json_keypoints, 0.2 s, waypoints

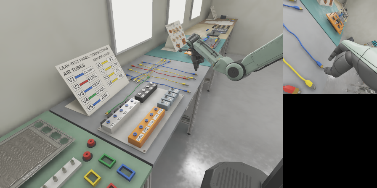R 576 -372 914, -24 0 -97, 6 -100 -1, 17, tips 20 31 149, 20 82 150, 8 53 90, -13 48 80. Base. Camera 330 808 1410, 45 -70 -55, -85 -53 -2
{"arm": {"points": [605.0, -371.5, 1030.7, 574.5, -353.3, 914.6, 576.9, -390.2, 914.1], "thumb": [19.5, 31.1, 148.6], "index": [20.1, 81.8, 150.2], "middle": [8.0, 52.6, 89.7], "ring": [-13.2, 48.1, 79.8]}, "base": [0.0, 0.0, 0.000]}

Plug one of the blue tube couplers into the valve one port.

{"arm": {"points": [613.4, -372.9, 1025.7, 583.1, -351.9, 910.0, 582.6, -388.9, 909.4], "thumb": [19.6, 30.9, 148.7], "index": [20.6, 81.7, 149.8], "middle": [8.0, 52.5, 90.2], "ring": [-13.2, 48.1, 79.1]}, "base": [-0.1, 0.0, 0.000]}
